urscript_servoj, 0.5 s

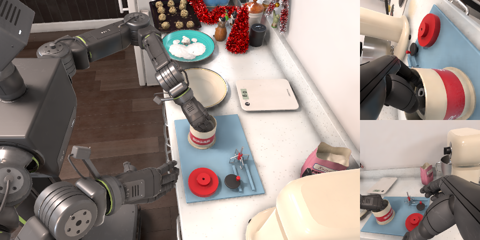R joints 50 87 -15 140 -80 55 -101, 381 -174 284, 6 76 -65, 100 -5 4, 81, tips 13 -10 103, 18 89 104, 3 90 105, -11 90 102, -24 88 86. L joints 84 49 -86 120 57 -56 0, 519 94 76, 45 19 -87, -35 94 2, 4, tips 12 -27 104, 13 -50 105, 6 -37 55, -9 -35 49, -18 -35 44. Torso joints 705. Base. Camera 439 -471 784, 1 64 -77, 100 -1 0
servoj([0.8647, 1.5184, -0.2622, 2.4416, -1.3993, 0.9603, -1.7688]) # right
rq_move(0) # right
set_thumb([0.013, -0.010, 0.103]) # right
set_index([0.018, 0.089, 0.104]) # right
set_middle([0.003, 0.090, 0.105]) # right
set_ring([-0.011, 0.090, 0.102]) # right
set_little([-0.024, 0.088, 0.086]) # right
servoj([1.4703, 0.8509, -1.5050, 2.0979, 0.9986, -0.9820, 0.0039]) # left
rq_move(243) # left
set_thumb([0.012, -0.027, 0.104]) # left
set_index([0.013, -0.050, 0.105]) # left
set_middle([0.006, -0.037, 0.055]) # left
set_ring([-0.009, -0.035, 0.049]) # left
set_little([-0.018, -0.035, 0.044]) # left
set_torso([0.705])
set_base([0.000, 0.000, 0.0000])

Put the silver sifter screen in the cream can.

set_middle([0.003, 0.089, 0.105]) # right
servoj([1.4587, 0.8309, -1.4885, 1.9518, 1.2840, -0.9508, -0.1393]) # left
rq_move(255) # left
set_thumb([0.014, -0.034, 0.102]) # left
set_index([0.014, -0.043, 0.104]) # left
set_ring([-0.009, -0.035, 0.048]) # left
set_little([-0.018, -0.034, 0.045]) # left
set_base([0.000, 0.000, 0.0001])
